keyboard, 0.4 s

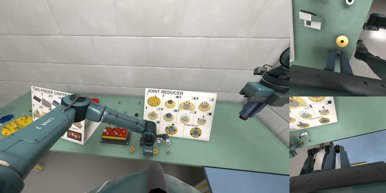R 380 270 243, 1 100 -1, 100 -1 -9, 13. L 21 584 243, 0 100 0, -10 0 -100, 14. Base. Head 5 38. Camera 597, 0 62 79, 100 0 0

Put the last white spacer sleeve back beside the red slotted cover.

R> x13 L> r41 w1 x14
